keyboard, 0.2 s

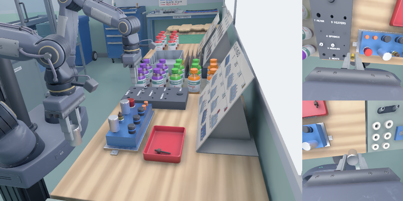R -237 353 562, 0 100 0, -25 0 -97, 33. L -95 372 974, 0 100 -1, -22 -1 -97, 13. Base. Camera 475, -3 44 90, 100 7 0

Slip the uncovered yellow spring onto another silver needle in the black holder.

R> x33 L> d12 f2 w44 x3
